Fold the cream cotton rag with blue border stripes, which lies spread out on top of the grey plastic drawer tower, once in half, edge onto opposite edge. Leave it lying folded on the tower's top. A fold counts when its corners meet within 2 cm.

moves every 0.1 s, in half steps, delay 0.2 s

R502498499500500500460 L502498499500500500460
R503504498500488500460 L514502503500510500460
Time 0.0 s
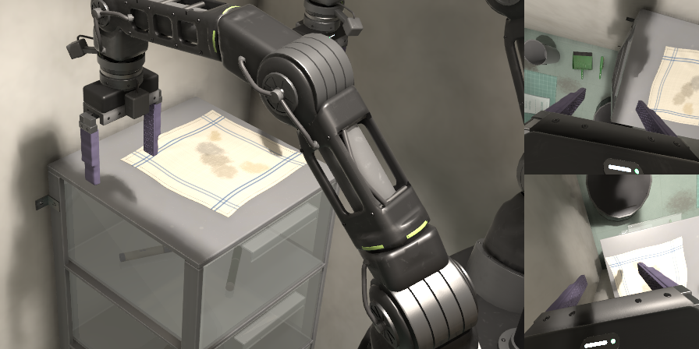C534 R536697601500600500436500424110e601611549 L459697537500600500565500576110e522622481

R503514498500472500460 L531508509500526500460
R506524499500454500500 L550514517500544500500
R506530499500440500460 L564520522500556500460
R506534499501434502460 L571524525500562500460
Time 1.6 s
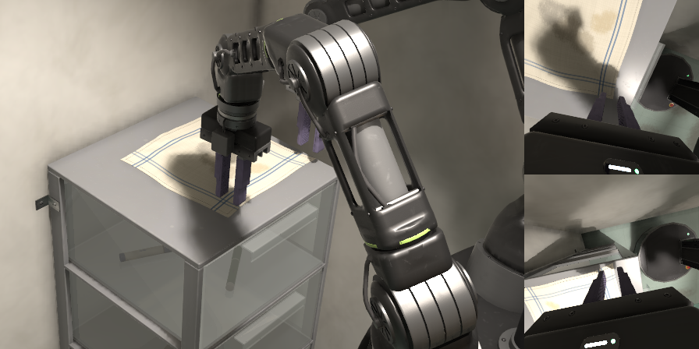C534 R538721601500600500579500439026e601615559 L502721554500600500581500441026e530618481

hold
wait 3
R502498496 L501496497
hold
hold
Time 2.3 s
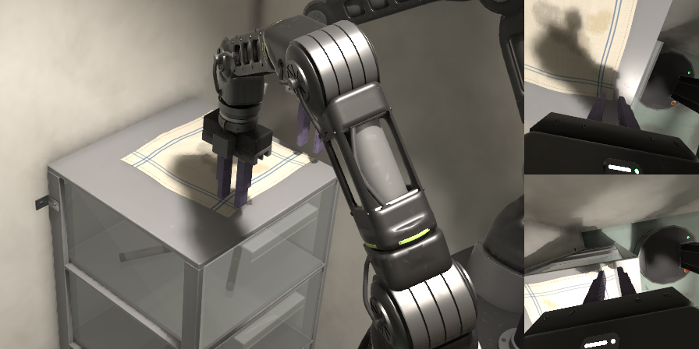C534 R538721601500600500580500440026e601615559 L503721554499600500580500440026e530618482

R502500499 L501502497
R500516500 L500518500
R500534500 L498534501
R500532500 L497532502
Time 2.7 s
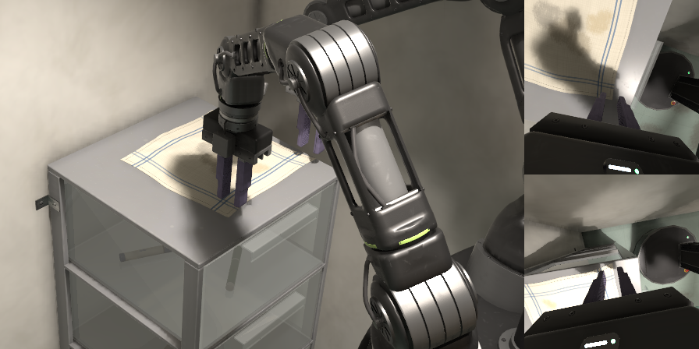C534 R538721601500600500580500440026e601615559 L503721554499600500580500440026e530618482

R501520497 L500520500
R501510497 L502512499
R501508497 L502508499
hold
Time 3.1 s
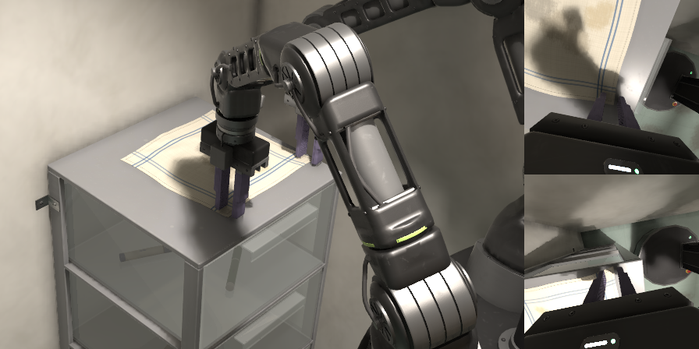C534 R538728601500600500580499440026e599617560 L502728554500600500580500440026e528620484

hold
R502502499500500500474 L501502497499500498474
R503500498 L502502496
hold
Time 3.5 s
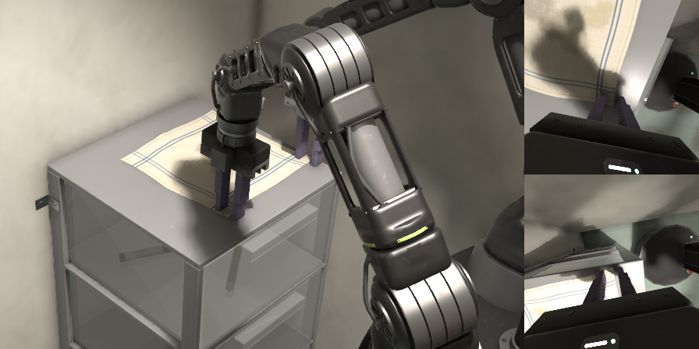C534 R538729601500600500580500440026e598617560 L502729555499600500580501440026e528620485

hold
R502500496
L504502495
hold
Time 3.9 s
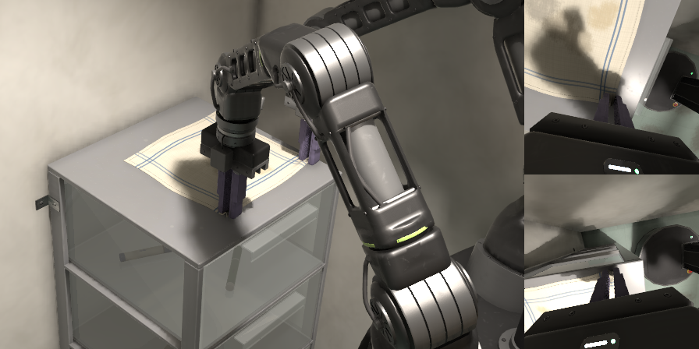C534 R538729601500600500580500440007e599617560 L502728555500600500580500440009e528620484

L502502496500500500500
hold
hold
R502486499 L501486497
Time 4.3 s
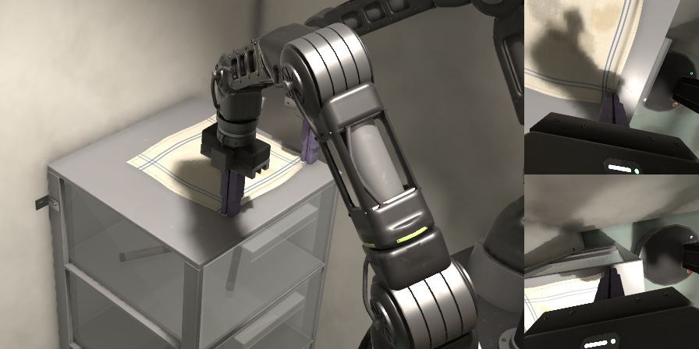C534 R538729600500600500580500440002e599617560 L503728554500600500580500440002e528620484

R498468504 L497468499
R487450510 L486450508
R476440519 L475442517
R464442526 L464444526
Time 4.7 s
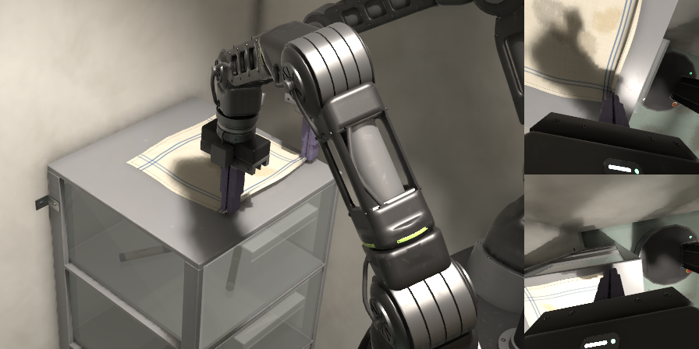C534 R538725601500600500580500440002e600616560 L502725555500600500580500440002e529619483

R460452531 L459452529
R475472520 L474472518
L491490505
hold
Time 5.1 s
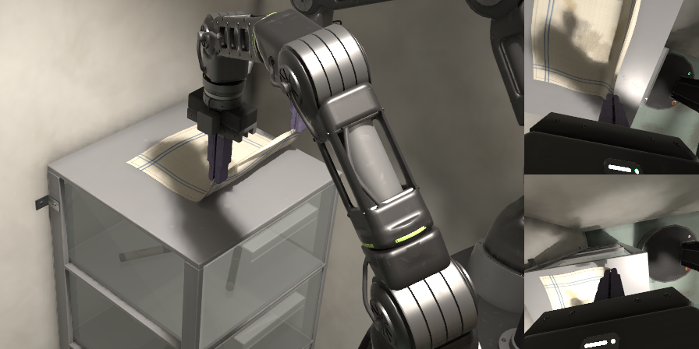C534 R531713606500600500580500440002e597618561 L495713560500600500580500440002e527621485

L501498497
hold
R495498503501500502500 L496498500
R469484523504500507500 L469484523504500507500
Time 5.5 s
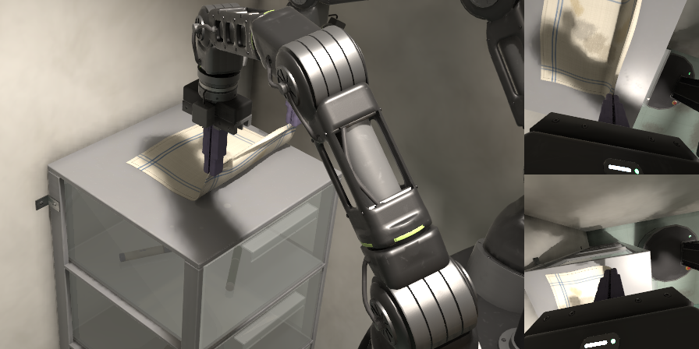C534 R530712607500600500580500440002e596619561 L494712561500600500580500440002e527622486

R443474546510500513500 L441474545510500513500
R429482557514500515500 L428484555512500516500
R424498557514500515500 L424500557513500518500
R424518557512500516500 L424520557513500518500
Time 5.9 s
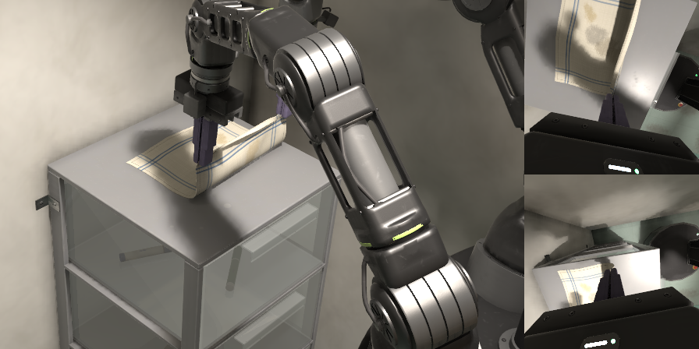C534 R523709613495600503580506440002e593621562 L487709566495600503580506440002e526625489

R430536554513500518500 L428536555512500516500
R438548549512500516500 L437548547511500514500
R446552542510500513500 L446552539510500513500
R458548532509500511500 L457548533509500511500
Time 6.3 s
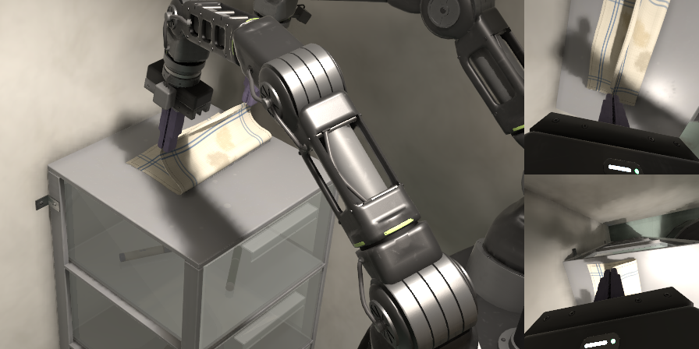C534 R506713625484598512579520441002e584631567 L470713579484598512579520441002e522635498

R469540523508500509500 L468540524508500509500
R480528514 L480528514
R488516507502500503500 L488516507503500505500
R495506503502500503500 L495508503
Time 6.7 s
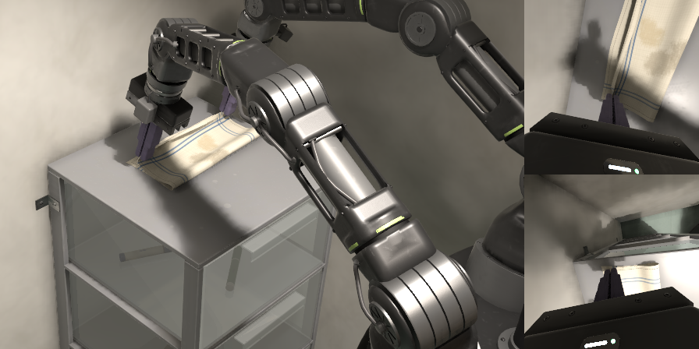C534 R496724633477596517577529443002e578641571 L460724587477596517577529443002e520645503

hold
hold
hold
R502496499500500500519 L501496497502500499519
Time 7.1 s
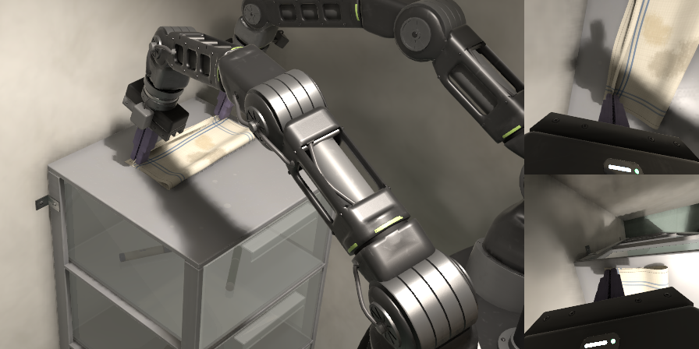C534 R494726634475595518576531443002e577643571 L458726588475595518576531443002e519647504

R502494499 L501494497
R502494499503500501500 L501494497501500502500
R501496502504500502500 L499498498502500503500
R497498507503500505500 L493498500503500505500
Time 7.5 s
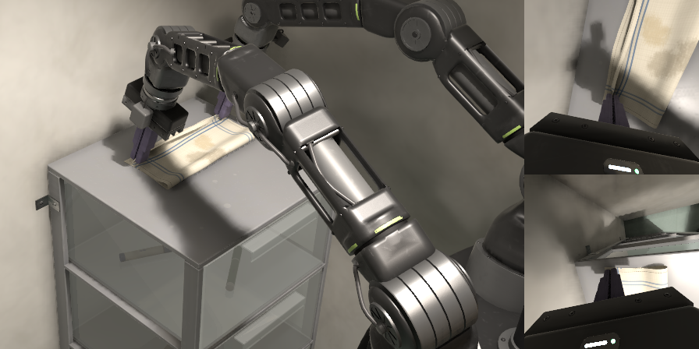C534 R494726634475595518576531443002e577643571 L458726588475595519576531443002e519647504

R492498510503500505500 L489498504503500505500
R485498514505500504500 L480498510503500505500
R478496518506500506500 L472498515504500507500
R476498519505500509500 L467498520507500508500
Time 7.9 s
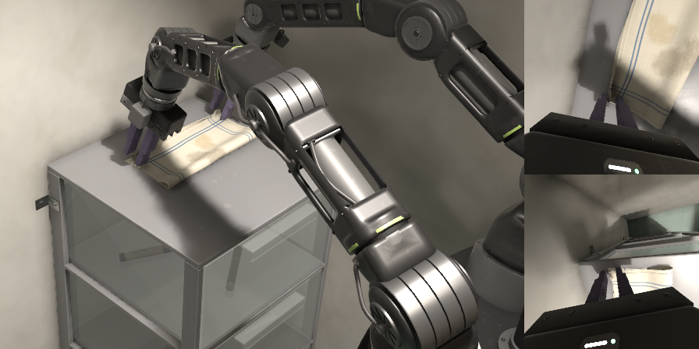C534 R493726636472594521575535444021e578642571 L456726589472594521575535444021e519646504

R478498518505500509500 L470498520506500506500
R486502511 L481502511503500505500
R495504503 L495504503
R500488500 L500488500
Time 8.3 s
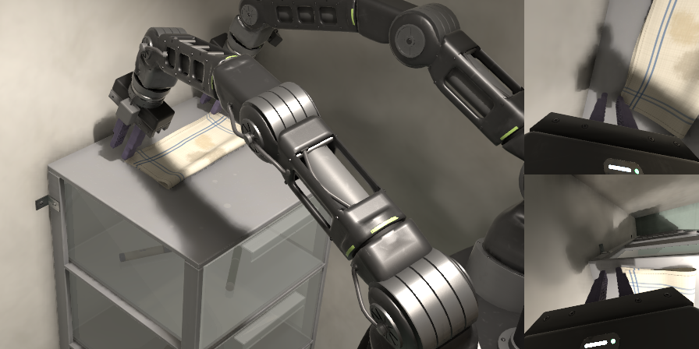C534 R488726641467592524573540445021e576646573 L449726593468592524574540445021e518653506

R503470498 L503470498
R511438491499500498500 L511440491501500497500
R522414482498500497500e509464483 L522416482498500497500
R540414469496500493500 L539414467494500494500
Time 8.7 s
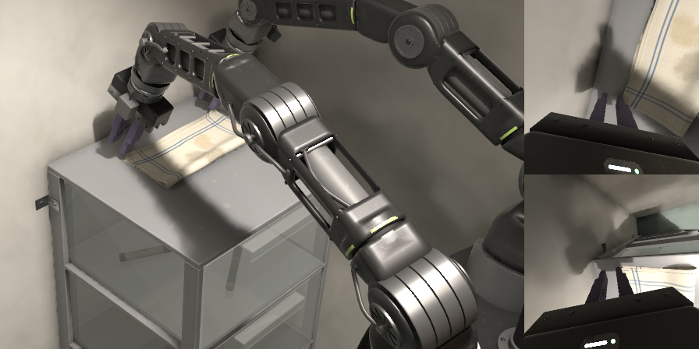C534 R488722641468592524573540445021e576647573 L449722594467591524573540445021e518653507

R556428457494500490500 L555426455492500491500
R570444449491500489500 L569442447493500488500
R576458443491500489500 L576458443493500488500
R565472449494500490500 L567472448493500492500e527442463
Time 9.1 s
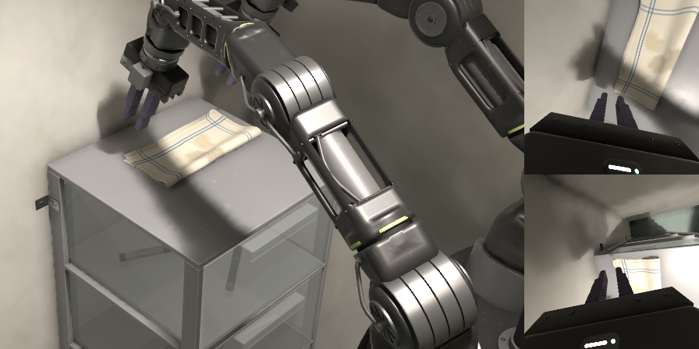C534 R497704634472594521575535444021e581634568 L458704586472594521575534444021e521640501

R550484459496500493500 L551484460494500494500e523460472
R529494478 L528494476e511482487
hold
hold
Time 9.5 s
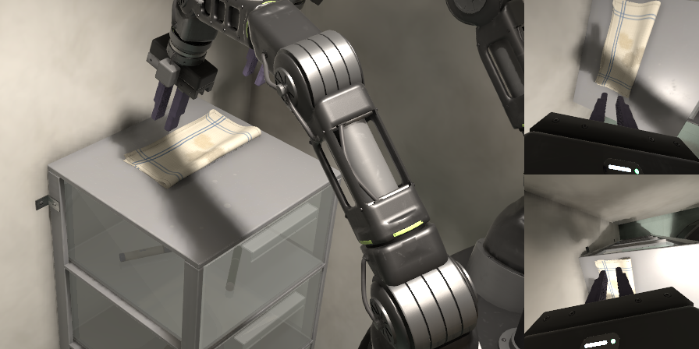C534 R510699624477596517577529443021e592622563 L471699577477596517577528443021e527626492

R501498497
hold
hold
L503498498
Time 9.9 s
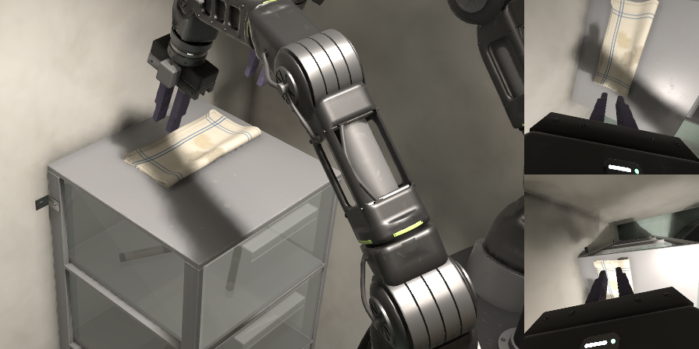C534 R510699624478596517577528442021e593621562 L471699577478596516577528443021e527625491

hold
hold
hold
hold
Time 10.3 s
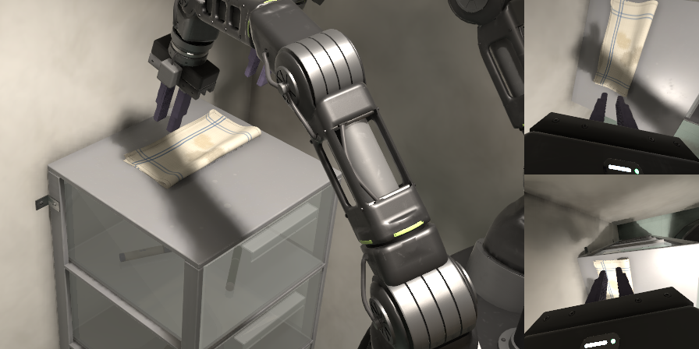C534 R510699624478596517577528442021e593621562 L472699577478596516577528443021e527625491

hold
hold
hold
hold
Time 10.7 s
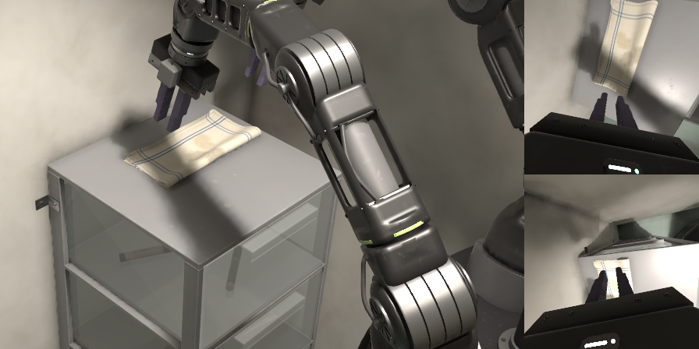C534 R510699624478596517577528442021e593621562 L472699577478596516577528443021e527625491

done
